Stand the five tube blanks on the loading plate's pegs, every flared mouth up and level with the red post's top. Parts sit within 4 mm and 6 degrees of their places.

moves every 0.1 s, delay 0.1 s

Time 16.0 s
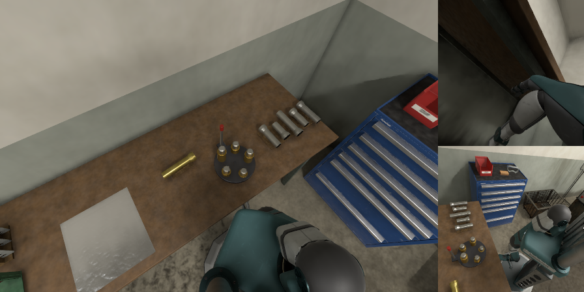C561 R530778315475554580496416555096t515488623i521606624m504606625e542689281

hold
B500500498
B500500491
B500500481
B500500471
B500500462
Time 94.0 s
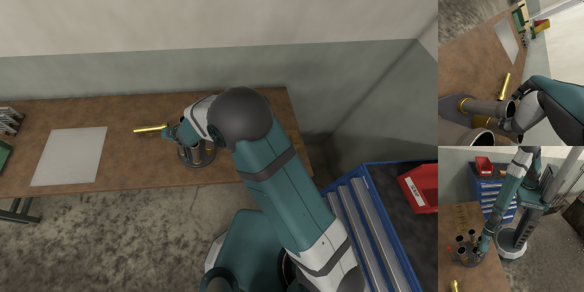C561 R454682366516586548403504526026t515519624i515574626m507545562e506561298

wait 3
Rt501512498i502487498
R501499500t500504499i500496499
R501497500t500499500i500501500
R501490500t500497500i500503500
R501482499t500499500i500501500
R503474499t500498500i500502500
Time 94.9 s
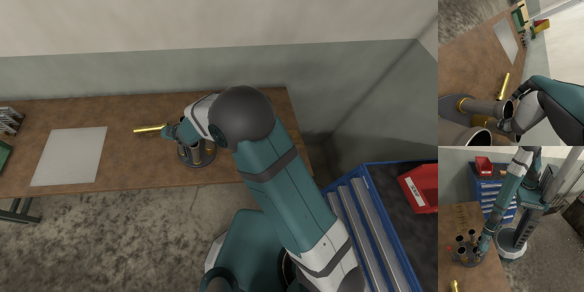C561 R454678366516586548403504526030t515516624i515577626m507545562e507558297

R507469499500501500500t500494500i500506500m500499503
R515467500500503501500t500489500i500512500m500499506
R524470499500504500500t500496500i500505500m500500507
R531472499500504500500t500488500i500512500m500500506
R534474499500505500500t500494500i500505500m500500505
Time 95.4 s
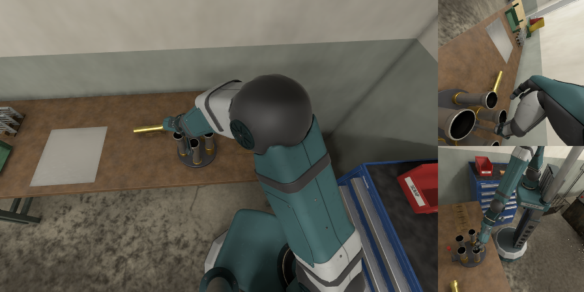C561 R463662365518586547405503530043t515508624i515586626m507544569e516547290

R536475500500506500500t500486500i500514500m500499504
R535475501499506499500t500493500i500506500m500499503
R533477501499505499500t500488499i500511498
R529480500500505500500
R520486500t501493498i501509497
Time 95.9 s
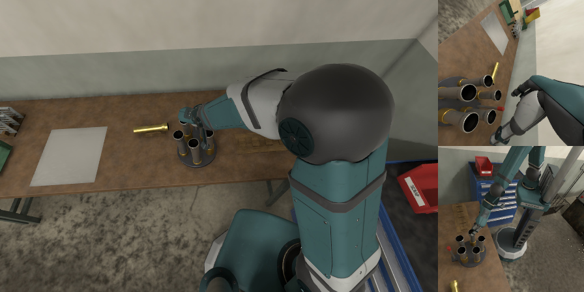C561 R479650365522586545408503539067t515491624i515601625m507543574e528537282

R512492500500502500500
R506497501
Rt500499500i500503499
hold
hold
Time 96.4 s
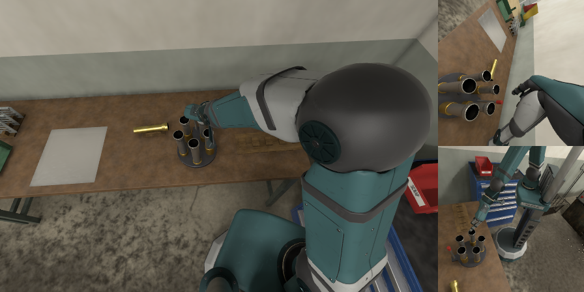C561 R483648365523586545409503541071t515487623i516603625m507543574e530536280

hold
hold
hold
hold
hold
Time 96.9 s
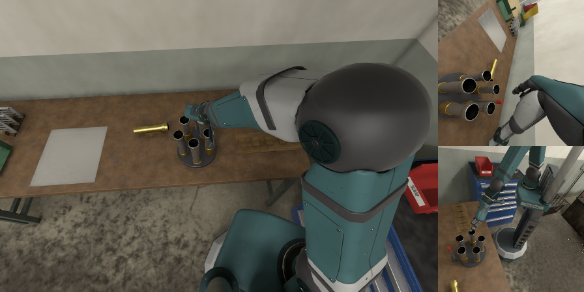C561 R483648365523586545409503541071t515488623i516604624m507543574e530536280

hold
hold
hold
hold
hold
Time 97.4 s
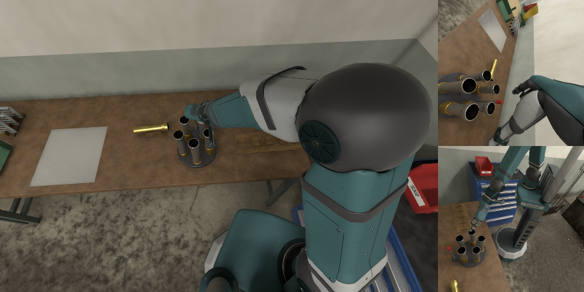C561 R483648365523586545409503541071t515488623i516604624m507543574e530536280

done
